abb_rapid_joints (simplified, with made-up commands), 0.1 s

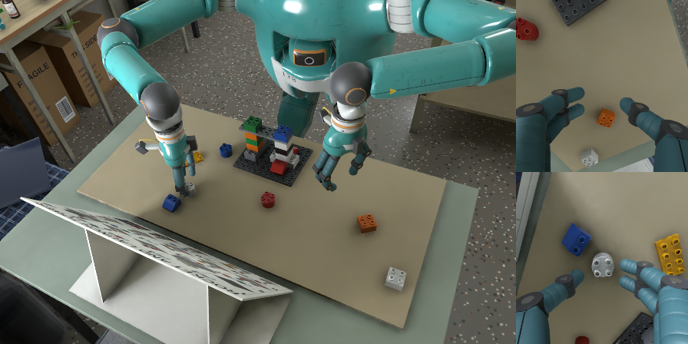R joints 102 55 -65 90 88 -93 -149, 558 -148 54, 0 0 -100, -90 -44 0, 43, tips 0 -31 145, 12 30 146, -12 29 146. L joints 118 74 -82 113 102 -84 26, 474 190 105, 0 -1 -100, -79 62 0, 43, tips 0 31 145, 12 -29 146, -12 -30 146. Torso joints 384. Base. Camera 1056 305 784, -59 -31 -75, -38 92 -8
T_ROB_R: MoveAbsJ [102.2,54.9,-65.4,90.0,87.9,-93.3,-148.5], v10, fine, tool0;
T_ROB_R: g_MoveTo 43.0;
T_ROB_R: Set_thumb [0.0,-30.8,145.1];
T_ROB_R: Set_index [11.5,29.7,146.1];
T_ROB_R: Set_middle [-11.5,29.0,146.0];
T_ROB_L: MoveAbsJ [117.8,73.9,-82.1,112.7,102.3,-84.3,26.0], v10, fine, tool0;
T_ROB_L: g_MoveTo 43.0;
T_ROB_L: Set_thumb [0.0,30.7,145.3];
T_ROB_L: Set_index [11.5,-29.3,146.4];
T_ROB_L: Set_middle [-11.5,-29.5,146.4];
Set_torso [384.5];
Set_base [0.0,0.0,0.0];

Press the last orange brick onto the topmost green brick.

T_ROB_R: g_MoveTo 43.2;
T_ROB_R: Set_thumb [0.0,-30.9,145.1];
T_ROB_R: Set_index [11.5,29.9,146.1];
T_ROB_R: Set_middle [-11.5,28.4,146.0];
T_ROB_L: MoveAbsJ [115.0,75.8,-82.0,109.7,100.7,-84.1,12.7], v300, fine, tool0;
T_ROB_L: g_MoveTo 43.3;
T_ROB_L: Set_thumb [0.0,30.3,145.3];
T_ROB_L: Set_middle [-11.5,-29.3,146.3];
Set_base [0.2,0.0,0.0];
